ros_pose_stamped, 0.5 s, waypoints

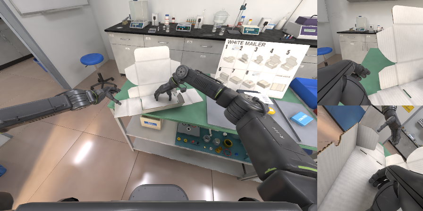R 590 -30 814, 1 1 -100, 2 100 1, 65, tips 13 0 105, 17 78 105, 3 78 105, -11 79 102, -23 79 90. L 556 217 871, 25 -63 -73, -96 -25 -11, 81, tips 13 11 103, 18 -88 105, 3 -90 106, -11 -90 102, -24 -88 86. Base. Head 0 48. Camera 129 1 1271, 67 0 -74, 0 -100 0
right_pose: {position: {x: 0.5900, y: -0.0297, z: 0.8144}, orientation: {x: 0.009, y: 1.000, z: 0.004, w: 0.004}}
right_gripper: {position: 0.0655}
right_thumb: {thumb_x: 0.0128, thumb_y: 0.0004, thumb_z: 0.1046}
right_index: {index_x: 0.0173, index_y: 0.0784, index_z: 0.1049}
right_middle: {middle_x: 0.0033, middle_y: 0.0784, middle_z: 0.1050}
right_ring: {ring_x: -0.0107, ring_y: 0.0791, ring_z: 0.1021}
right_little: {little_x: -0.0233, little_y: 0.0789, little_z: 0.0903}
left_pose: {position: {x: 0.5556, y: 0.2173, z: 0.8706}, orientation: {x: 0.724, y: -0.585, z: 0.317, w: 0.180}}
left_gripper: {position: 0.0806}
left_thumb: {thumb_x: 0.0127, thumb_y: 0.0109, thumb_z: 0.1030}
left_index: {index_x: 0.0176, index_y: -0.0877, index_z: 0.1047}
left_middle: {middle_x: 0.0034, middle_y: -0.0896, middle_z: 0.1056}
left_ring: {ring_x: -0.0107, ring_y: -0.0901, ring_z: 0.1024}
left_little: {little_x: -0.0239, little_y: -0.0875, little_z: 0.0860}
base: {forward: 0.0000, left: 0.0000, turn_left: 0.000}
head: {pan: -0.001, tilt: 0.839}

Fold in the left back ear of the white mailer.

right_pose: {position: {x: 0.5902, y: -0.0301, z: 0.8024}, orientation: {x: 0.018, y: 1.000, z: 0.000, w: -0.001}}
right_gripper: {position: 0.0502}
right_thumb: {thumb_x: 0.0139, thumb_y: 0.0084, thumb_z: 0.1055}
right_index: {index_x: 0.0173, index_y: 0.0794, index_z: 0.1055}
right_middle: {middle_x: 0.0025, middle_y: 0.0773, middle_z: 0.1060}
right_ring: {ring_x: -0.0108, ring_y: 0.0789, ring_z: 0.1021}
right_little: {little_x: -0.0236, little_y: 0.0799, little_z: 0.0894}
left_pose: {position: {x: 0.6056, y: 0.2372, z: 0.8706}, orientation: {x: 0.796, y: -0.436, z: 0.398, w: 0.133}}
left_thumb: {thumb_x: 0.0128, thumb_y: 0.0111, thumb_z: 0.1035}
left_index: {index_x: 0.0177, index_y: -0.0892, index_z: 0.1046}
left_middle: {middle_x: 0.0034, middle_y: -0.0890, middle_z: 0.1054}
left_ring: {ring_x: -0.0106, ring_y: -0.0895, ring_z: 0.1017}
left_little: {little_x: -0.0240, little_y: -0.0882, little_z: 0.0859}
base: {forward: 0.0001, left: 0.0000, turn_left: 0.000}
head: {pan: -0.003, tilt: 0.839}
